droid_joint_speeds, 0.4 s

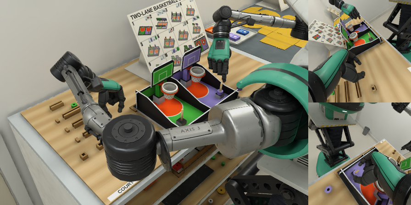R joints 74 51 -66 106 115 -92 -58, 367 -125 115, -17 -10 -98, -46 89 -1, 23, tips 15 20 125, 15 74 126, 7 44 74, -9 41 66, -21 39 60. L joints 92 67 -84 83 125 -87 -71, 470 315 130, -14 0 -99, -3 100 0, 14, tips 15 -27 124, 15 -68 125, 7 -44 74, -10 -41 66, -21 -39 59. Torso joints 255. Base. Camera -109 700 707, 57 -54 -62, -69 -72 0

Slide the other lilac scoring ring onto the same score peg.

[-0.23, 0.66, 0.16, 0.25, 0.07, 0.26, 0.00, 0.76, 0.000, 0.000, 0.000, 0.000, 0.000, 0.000, 0.000, 0.000, 0.000, 0.000, 0.000, 0.000, 0.000, 0.000, 0.000, 0.00, 0.00, 0.00, -0.02, 0.00, 0.00, -0.01, 0.86, 0.000, 0.000, 0.000, 0.000, 0.000, 0.000, 0.000, 0.000, 0.000, 0.000, 0.000, 0.000, 0.000, 0.000, 0.000, 0.000, 0.000, 0.000, 0.000]
